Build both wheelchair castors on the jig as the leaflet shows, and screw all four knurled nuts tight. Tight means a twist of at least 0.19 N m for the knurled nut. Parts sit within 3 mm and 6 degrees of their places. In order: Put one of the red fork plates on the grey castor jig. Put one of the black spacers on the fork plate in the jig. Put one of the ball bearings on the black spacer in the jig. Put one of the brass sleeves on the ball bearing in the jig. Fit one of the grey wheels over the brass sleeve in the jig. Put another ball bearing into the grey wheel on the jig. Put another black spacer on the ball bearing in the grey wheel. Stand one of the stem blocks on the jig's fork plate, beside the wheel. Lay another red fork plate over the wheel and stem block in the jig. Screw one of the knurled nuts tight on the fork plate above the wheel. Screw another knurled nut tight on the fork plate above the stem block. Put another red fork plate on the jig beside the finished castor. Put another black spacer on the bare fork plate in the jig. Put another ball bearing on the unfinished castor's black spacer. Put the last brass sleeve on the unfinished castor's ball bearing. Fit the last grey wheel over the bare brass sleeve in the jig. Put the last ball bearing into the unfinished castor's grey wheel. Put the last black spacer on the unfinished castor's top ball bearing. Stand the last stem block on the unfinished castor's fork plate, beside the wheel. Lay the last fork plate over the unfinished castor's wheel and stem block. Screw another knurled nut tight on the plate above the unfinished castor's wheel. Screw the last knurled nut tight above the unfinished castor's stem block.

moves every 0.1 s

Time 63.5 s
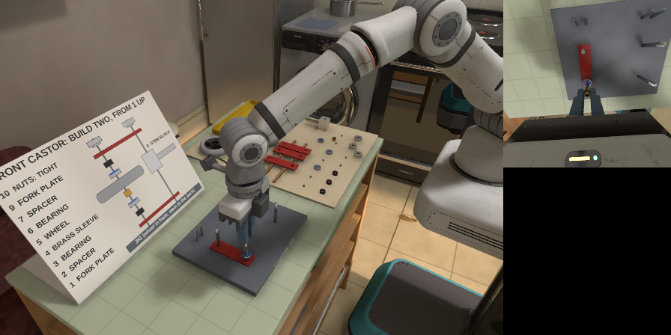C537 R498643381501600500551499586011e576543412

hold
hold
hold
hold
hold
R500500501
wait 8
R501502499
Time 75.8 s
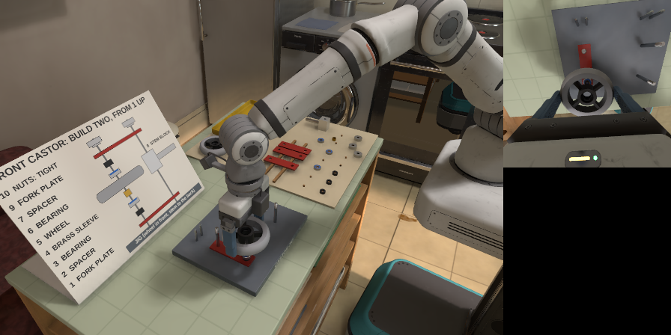C537 R498642381500600500551500586098e576543412

hold
hold
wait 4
R500503501
R500510501
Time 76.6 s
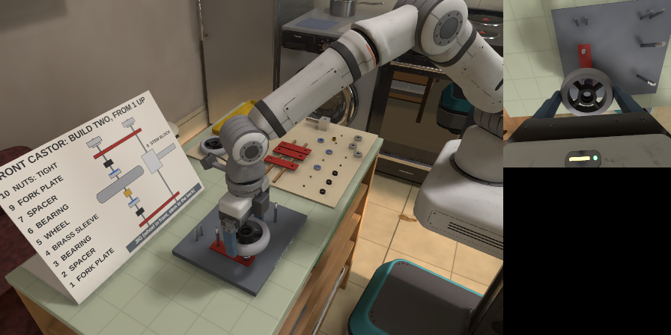C537 R498642381500600500551500586098e576543412

R500516501
R500519501
R501518501
R500515500
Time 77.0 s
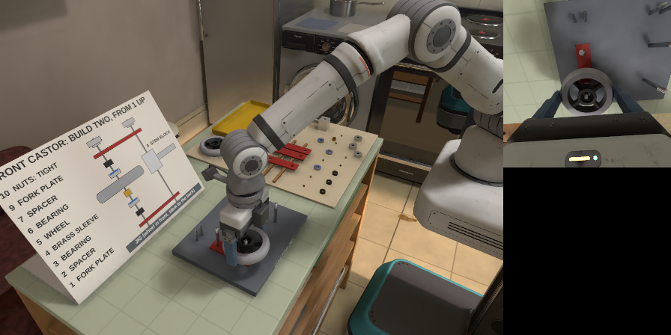C537 R498650381500600500551500586098e574546411

R500509500
R500504500
hold
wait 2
R500501499
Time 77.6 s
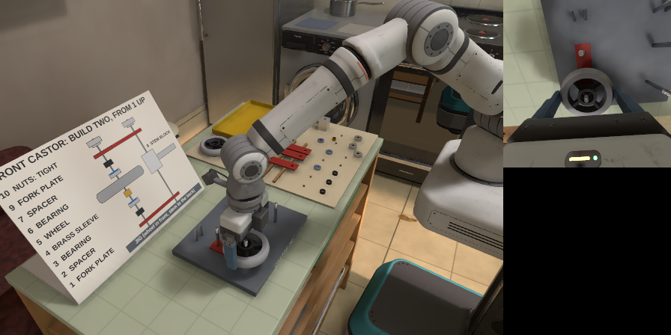C537 R498652381500600500551500586098e573547411

R500504498
R500506499
R500505500
R501505500
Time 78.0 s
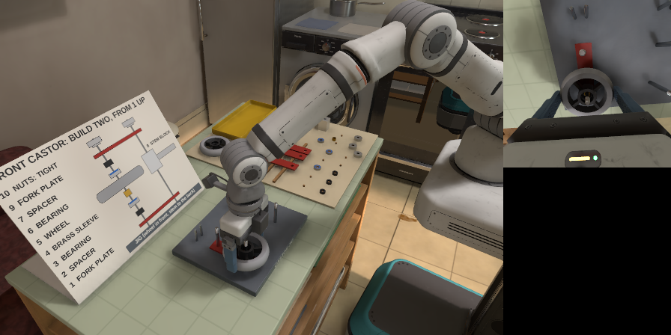C537 R498654381500600500551500586098e573548411

R501505500
hold
R500501500
hold
